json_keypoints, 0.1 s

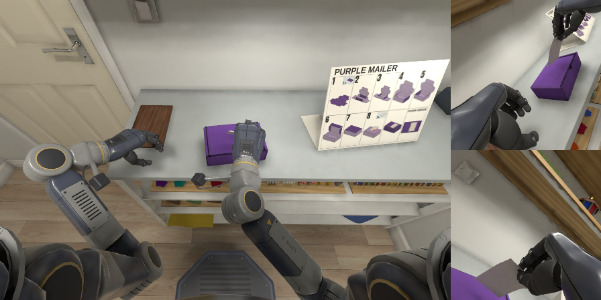R 462 -47 989, 76 -10 -64, 64 -8 77, 0, tips 15 39 124, 21 50 125, 4 50 125, -12 48 121, -28 49 109. L 416 219 938, 21 -29 -94, -76 55 -34, 34, tips 15 -22 124, 21 -71 125, 4 -71 125, -12 -72 122, -28 -74 109. Base. Head 0 55. Camera 104 4 1414, 57 0 -82, 0 -100 0
{"right": {"points": [370.8, -34.7, 1065.5, 455.8, -46.1, 980.9, 468.5, -47.7, 996.3], "thumb": [15.5, 39.3, 123.8], "index": [21.3, 50.4, 125.3], "middle": [3.8, 49.9, 124.5], "ring": [-11.8, 48.4, 121.1], "little": [-27.6, 48.6, 109.2]}, "left": {"points": [390.8, 253.0, 1050.6, 395.6, 233.7, 929.2, 436.6, 203.9, 947.6], "thumb": [15.1, -22.2, 124.5], "index": [21.2, -71.3, 125.4], "middle": [4.3, -71.0, 125.3], "ring": [-12.3, -71.7, 121.9], "little": [-27.6, -74.2, 108.8]}, "base": [0.0, 0.0, 0.000], "head": [0.001, 0.962]}

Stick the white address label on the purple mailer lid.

{"right": {"points": [370.9, -35.8, 1065.4, 455.9, -46.8, 980.8, 468.6, -48.5, 996.1], "thumb": [15.4, 49.4, 120.5], "index": [20.4, 42.8, 122.3], "middle": [4.5, 45.6, 122.0], "ring": [-12.2, 47.8, 120.8], "little": [-27.5, 48.6, 109.2]}, "left": {"points": [390.6, 252.0, 1051.0, 395.3, 233.1, 929.5, 436.5, 203.0, 947.8], "thumb": [15.0, -22.6, 124.6], "index": [20.5, -71.0, 125.4], "middle": [4.3, -71.1, 125.3], "ring": [-12.3, -71.6, 121.9], "little": [-27.7, -74.0, 108.8]}, "base": [-0.7, 15.5, 0.000]}
